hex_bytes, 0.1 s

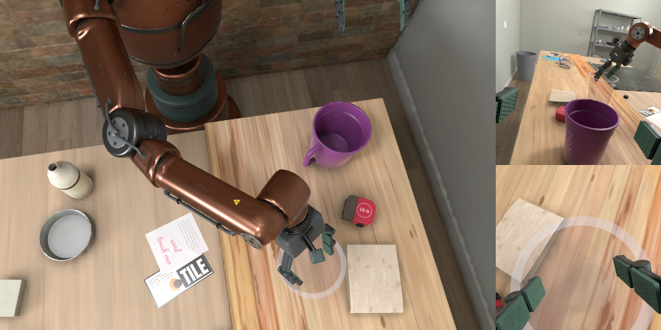R 155 881 88, 32 88 -36, -75 0 -66, 104. L 318 755 648, -5 12 -99, -99 11 7, 138. Camera 1039, 1 94 35, 100 -1 0

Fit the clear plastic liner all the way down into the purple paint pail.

83B7E777F8008008003EF800800800800800800000
